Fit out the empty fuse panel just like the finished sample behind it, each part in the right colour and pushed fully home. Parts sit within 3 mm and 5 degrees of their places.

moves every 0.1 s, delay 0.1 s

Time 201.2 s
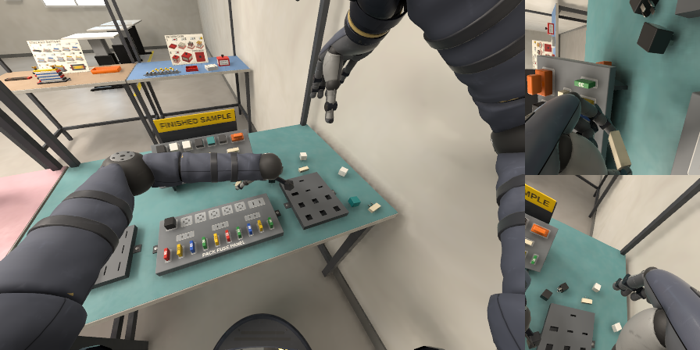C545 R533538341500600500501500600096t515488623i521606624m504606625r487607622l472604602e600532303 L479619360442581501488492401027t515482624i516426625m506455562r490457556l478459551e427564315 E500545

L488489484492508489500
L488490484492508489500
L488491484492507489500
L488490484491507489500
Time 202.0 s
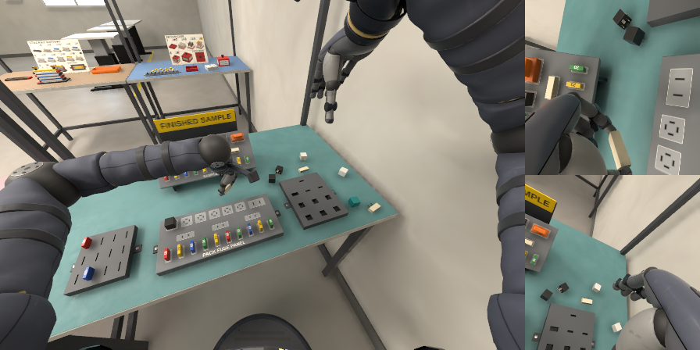C545 R533538341500600500501500600096t515488623i521606624m504606625r487607622l472604602e600532303 L470612346470595490460478411027t515482624i516426625m506455562r490457556l478459551e398562302 E500545

L486500487492507489500
L486501487492508489500
L487500487492508488500
L487500487492508488500
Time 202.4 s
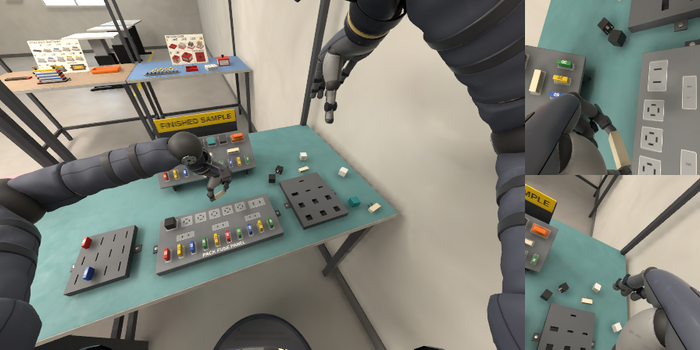C545 R533538341500600500501500600096t515488623i521606624m504606625r487607622l472604602e600532303 L464612340485597481446476419027t515482624i516426625m506455562r490457556l478459551e387564292 E500545

L486501487492508489500
L486501486492508489500
L487501487492507489500
L486501487492507489500
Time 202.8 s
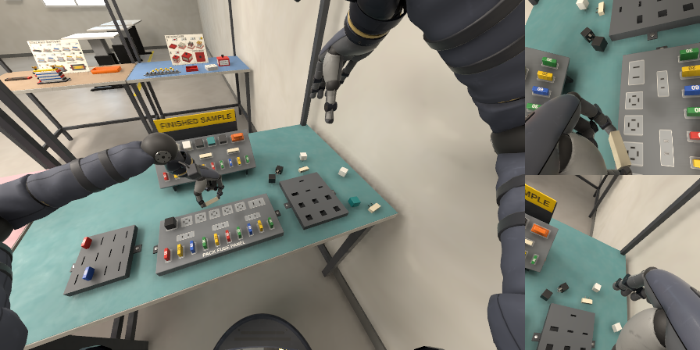C545 R533538341500600500501500600096t515488623i521606624m504606625r487607622l472604602e600532303 L459613334498596471433477429027t515482624i516426625m506455562r490457556l478459551e379565283 E500545

L486501487492508489500
L487501487492508489500
L487501487492508489500
L487501487491508489500
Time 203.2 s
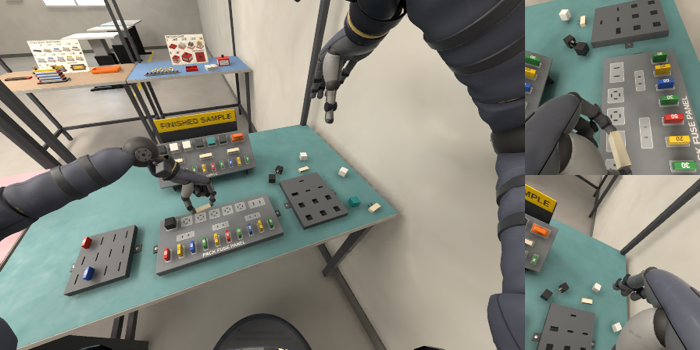C545 R533538341500600500501500600096t515488623i521606624m504606625r487607622l472604602e600532303 L454613328510591460422482441027t515482624i516426625m506455562r490457556l478459551e375567276 E500545

L487501487491508489500
L487502487492508489500
L487502487492508489500
L487501487492508489500
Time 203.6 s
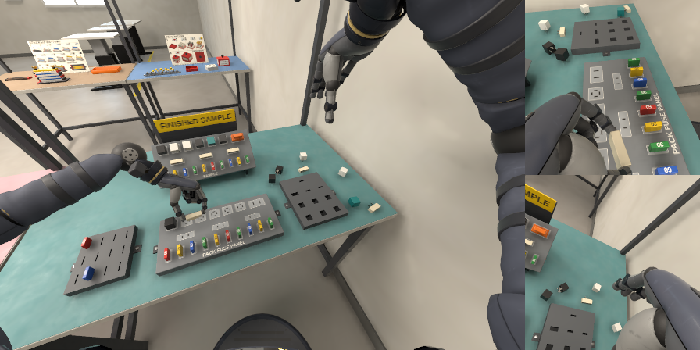C545 R533538341500600500501500600096t515488623i521606624m504606625r487607622l472604602e600532303 L448613321519583447413489452027t515482624i516426625m506455562r490457556l478459551e373569272 E500545

L487505488492508489500
L487512490492507489500e501506499
L488516492493507490500
L489516493494507492500
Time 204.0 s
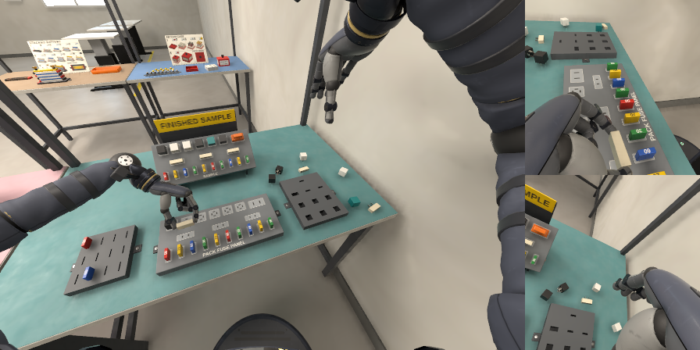C545 R533538341500600500501500600096t515488623i521606624m504606625r487607622l472604602e600532303 L443617317525573436407500463027t515482624i516426625m506455562r490457556l478459551e373572271 E500545

L493515494495505494500
L497514497
L499511499
L500505500
